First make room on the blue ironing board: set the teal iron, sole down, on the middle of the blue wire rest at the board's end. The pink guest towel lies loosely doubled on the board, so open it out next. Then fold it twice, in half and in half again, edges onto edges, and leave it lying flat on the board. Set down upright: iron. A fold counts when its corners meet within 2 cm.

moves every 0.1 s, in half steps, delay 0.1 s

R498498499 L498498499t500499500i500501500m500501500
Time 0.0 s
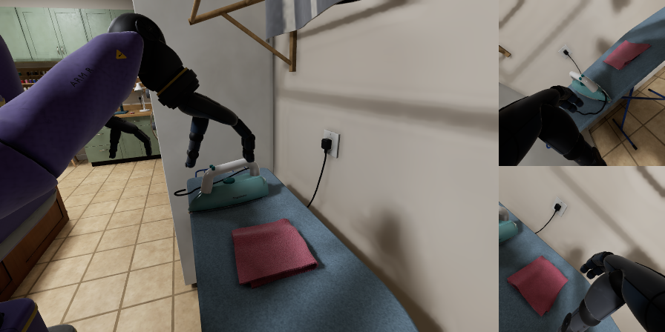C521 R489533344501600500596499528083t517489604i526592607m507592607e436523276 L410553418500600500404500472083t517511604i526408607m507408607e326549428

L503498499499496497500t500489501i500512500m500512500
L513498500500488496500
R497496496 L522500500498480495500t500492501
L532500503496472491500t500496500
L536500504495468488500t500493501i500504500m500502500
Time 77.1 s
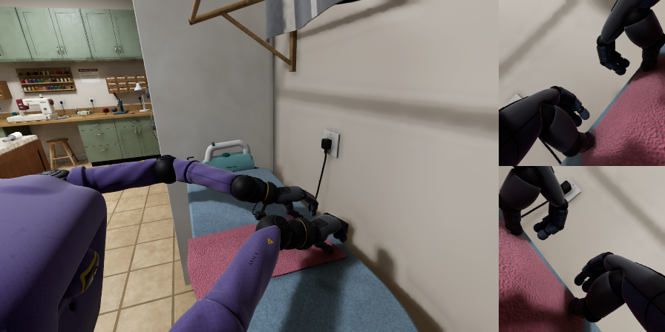C521 R550596364554583516571445544022t517522606i526559606m507559606e472573281 L540597396553583516416554499021t517478605i526441607m507441607e431570427

R512502503 L517502506
R516500504 L521502507
R516500504 L521502507
R516500504t500499500 L521502507
R514500503 L519502506
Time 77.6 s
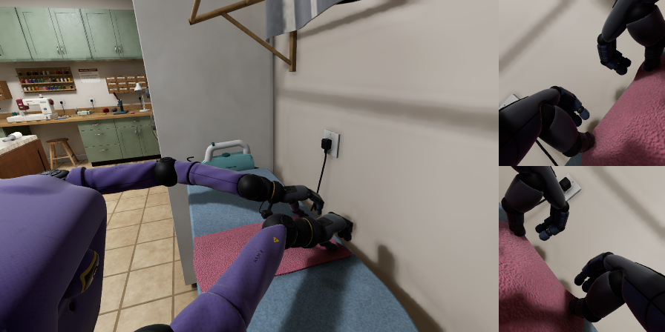C521 R554596365554583516571446544022t517522606i526559606m507559606e472573284 L545597397553583516416554499021t517478605i526441607m507441607e432571423

hold
R502500500 L501500502t500501501
hold
hold
Rt500499500
R496498499t500493500i500506500m500506500 L496500501t500506500i500495500m500495500
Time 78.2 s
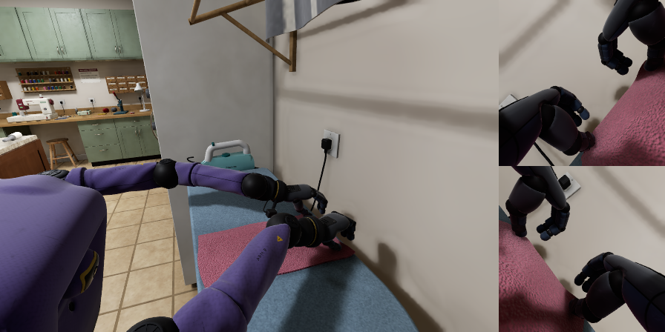C521 R556596365554583516571445544022t517521606i526559606m507559606e472573286 L547597398553583516416554499022t517478606i526441607m507441607e433571419

R491482496499500504500t500485499i500512500m500512500 L486482497500500502500t501515500i500488500m500488500
R479462491498500508500t500482499 L473462494497500505500t501518499
R456444486497498514500t500484499 L448446486495500513500t500517499
R433442480495498521500t500496500e500454465 L426444481494500519500t500504499e482454541
R418456475492500525500t500503501e499458461 L413456476495500523500t499498500e478454540
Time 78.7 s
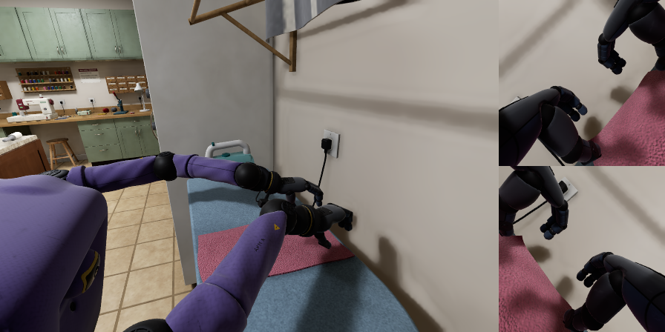C521 R549589363547587514575452546050t517505605i526570607m507570607e472569282 L540589395547587514412548497050t517495605i526430607m507430607e432566425

R408468471492500527500e497466460 L405470474494500527500t500495501e479462536
R406474472492500527500e496472464 L404476472491502529500
R406476472492500527500t500502500e494474466 L403476474491502529500t500498500
R404482472492500527500 L402482473492500527500
R404488472495500523500 L402490471495500523500
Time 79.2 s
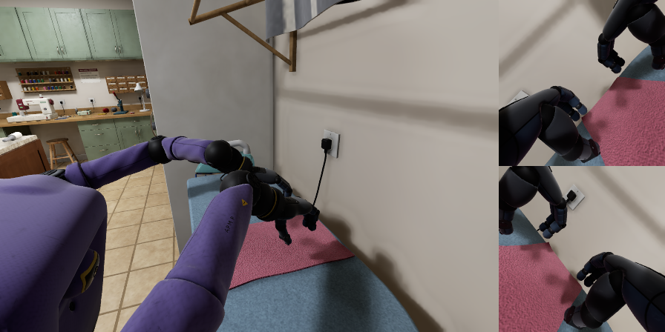C521 R524581355525597507584475548046t517509606i526571606m507571606e471559270 L514582388525597507403525495046t517491606i526429607m507429607e425555436

R402498471496500518500 L402498473496500518500
R400504469495500513500e494494464 L402506473497500514500e480492524
R402510469495500511500e492494465 L402512473497500512500e482494523
R404514470498500510500e493498470 L402514471498500510500e485498519
R406514472498502510500e494500474 L405516474498500510500e488500518
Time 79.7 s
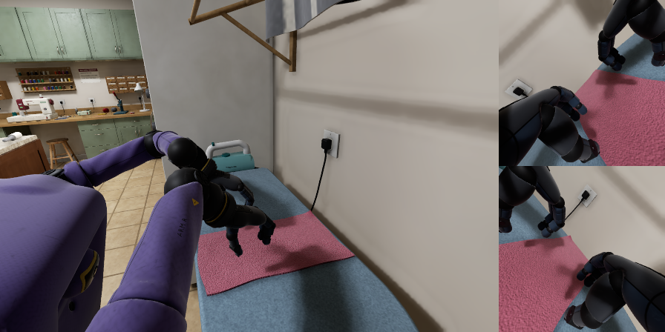C521 R498583347511599503586489549046t517509605i526571606m507571606e469556259 L487584381512599503401512494046t517491606i526429607m507429607e419552443

R414512474498502510500e494500480 L413514476498500510500e491498512
R433508480498500508500 L432508482496500507500
R454504485 L454506487
R477502493 L477504495
R492500498500500502500
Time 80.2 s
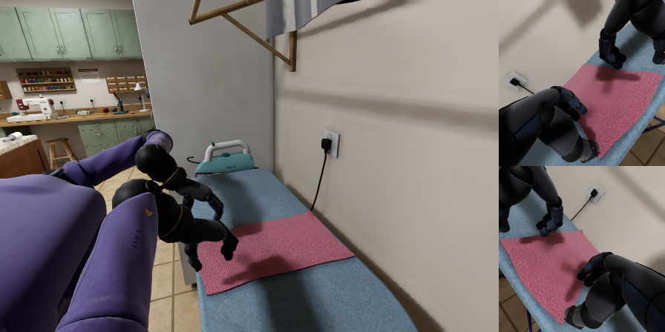C521 R480586341506600502587494549046t517509605i526571606m507571606e468555254 L469587376506600501400507494046t517491606i526429607m507429607e416552446

hold
hold
R498502500 L499500498
R496524501 L497522497500500502500
R494550501500502500500 L496546499
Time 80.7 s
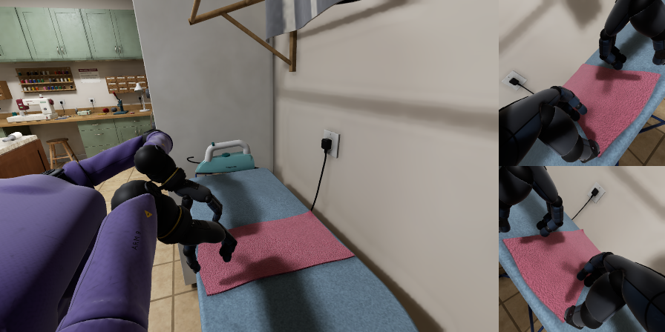C521 R479587341505600502587495549046t517509605i526571606m507571606e468556254 L469588375506600501400506494046t517491606i526429607m507429607e416552446

R496556501502502500500 L498552500
R496546499 L498542500500502500500
R496526499 L499526498
R496512501 L498512500
R498506501 L498506500
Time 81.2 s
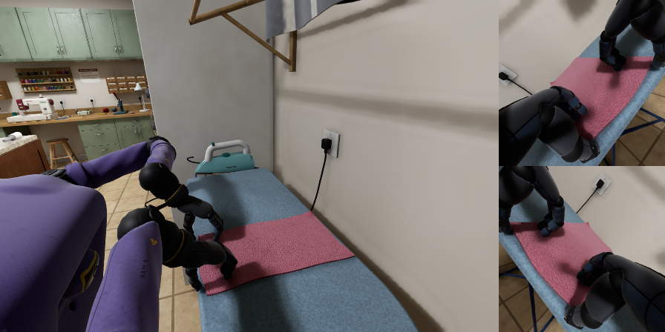C521 R479599341505600503587495548046t517509605i526571606m507571606e469563253 L469599375505600501400505495046t517491606i526429607m507429607e418558447

R498506500 L498506500
R498506500 L498508500
R498506500 L498508500
hold
R498508500
Li500499500m500499500
hold
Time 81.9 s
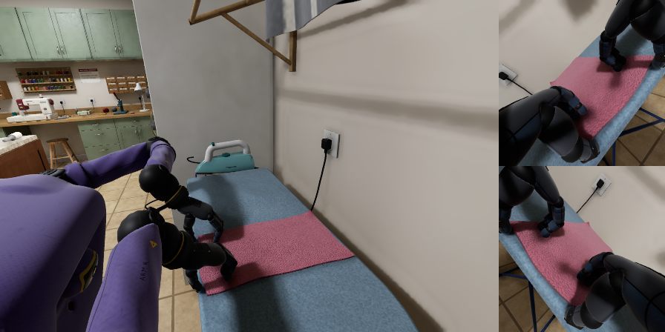C521 R479600341505600503588494548046t517509605i526571606m507571606e469563253 L469600375506600501400506495046t517491606i526430606m507430606e418559447

L498508500
hold
Rt500505500i500495500m500495500 Lt500495500i500505500m500505500
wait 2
Ri500495500m500495500 Li500505500m500505500
Ri500495500m500495500 Lt500495500i500505500m500505500
Rt500505500i500495500m500495500 Lt500495500i500505500m500505500
Rt500501500i500495500m500495500 Lt500499500i500505500m500501500
Ri500495500m500495500 Li500505500
Ri500495500m500495500 Li500506500
Ri500494500m500494500
Lm500499500
Ri500494499m500499499
Rt501507500m500497499
Rt501517498i500489496m500493498 Lt500498500i500501499m500501499
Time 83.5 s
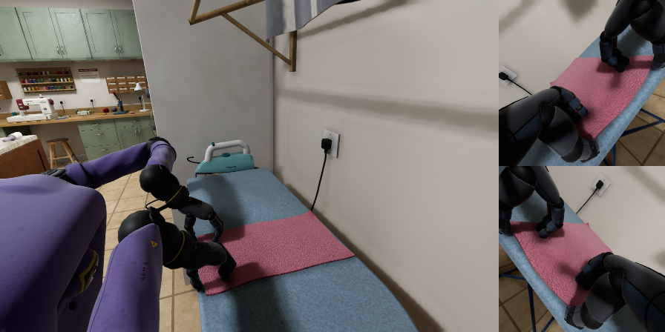C521 R479599341506600503587493548039t516509605i526564607m507564607e469563253 L470600375506600501400506495040t517490606i526434607m507434607e418559447

Rt502526495i500483494m500490497 Lt501489499i500508498m500505499
Rt502526494i500482494m500490497 Lt501480497i500514496m500508498
Rt502518495i500484495m500491499 Lt502473495i500518495m500510498
Rt501511497i500486496m500494500 L496508501t502477494i500517495m500509498
Rm500494500 Lt501484495i500516495m500509499
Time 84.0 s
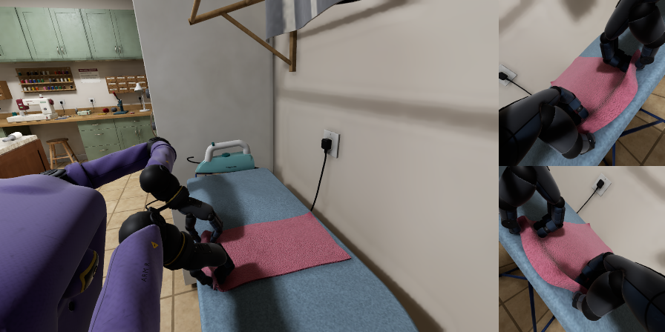C521 R479600341505600503587494548005t518533602i526553604m507553604e469564253 L470600375506600501400506495018t517475604i526441605m507441605e418559447

Rt501511496i500486495m500493499 Lt501490497i500514496m500507500
Rt501513495i500485494m500492498 Lt501491497i500513496m500506500
Ri500484494m500491498 Lt501490496i500513495m500506499
R495504497t501514495 L493504503t501488496i500515495m500507499
R487488495t501515494i500484493m500491497 L485488501t501488495m500508498
R477468493t501516494i500483492m500490497 L476466497t501487495i500515494
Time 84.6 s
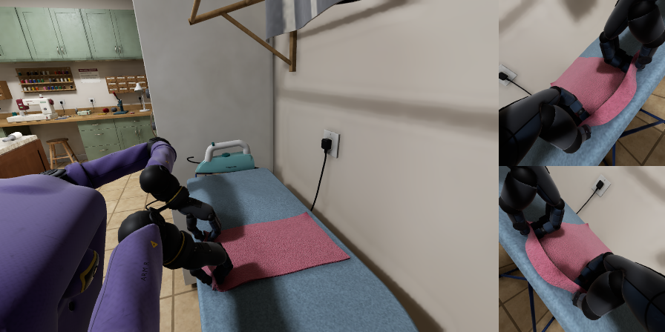C521 R479600341506600503587493548003t518532603i526550606m507550606e469563253 L470600375506600500400506495003t518466602i526448605m507448605e418559447

R467444490496500501500 L466444494501498502500t502486494i500515493m500508497
R460430489t501517493 L459430491t502485494i500515493m500508497
R450426486t501518493i500483492m500490496 L447426488
R444428483498500500500 L440428486502500500500i500515493m500508497
R437434481i500483491e487450503 L436436485502500499500t502484494i500516493m500509497e488450489
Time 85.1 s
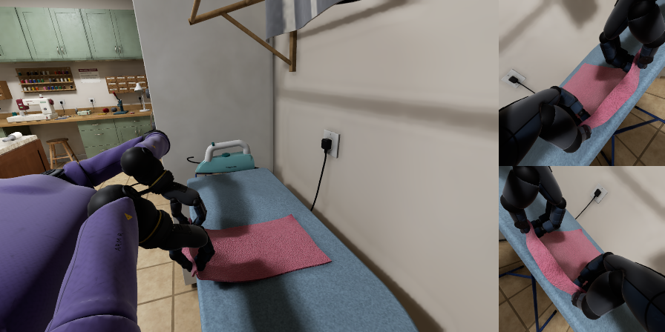C521 R470586339505600501587495549002t518531604i526548606m507549606e468555254 L460586372505600501400505494001t518466603i526450606m507450606e416551445

R436440483499500498500t501520492i500483491m500490496 L436442483
R446454485 L445454487i500516492
R463468490 L463470491t502482493i500517492m500510496
R481484494i500482490m500489495 L481484496502498500500i500517491
Lt502482492
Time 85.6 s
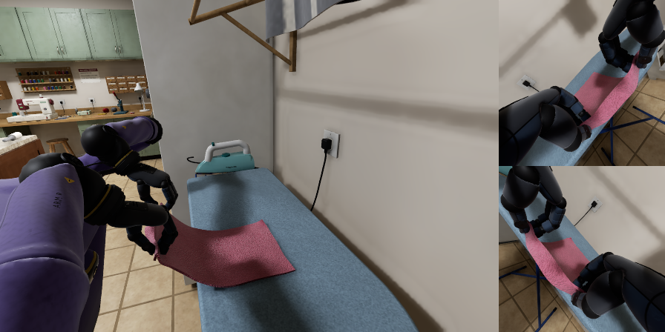C521 R456573335506600501587494549002t518531604i526548607m507548607e465544256 L446573369506600502400506494001t518467604i526450607m507450607e414540443

R499496498 L498498501500500500500i500518491m500511496
hold
Lt502481492
R502496499 L501498502m500511495
R521494505 L521494507i500518490
